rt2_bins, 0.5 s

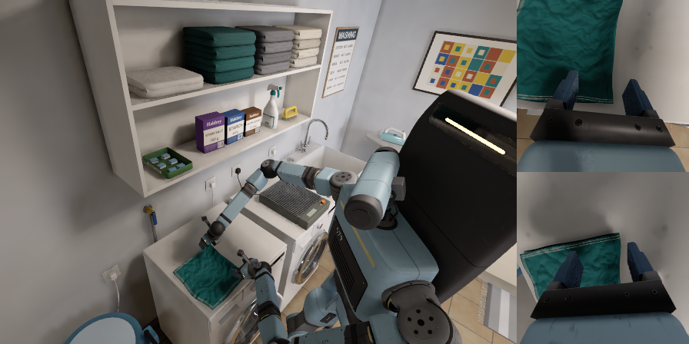R 632 -436 82, 32 -32 -90, -71 -71 0, 72. L 465 -268 85, 56 -56 -61, -71 -71 0, 72. Camera 528 571 1203, -11 -83 -55, -99 8 8

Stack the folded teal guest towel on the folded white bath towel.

0 139 139 160 80 81 134 1 136 142 159 118 117 128 0
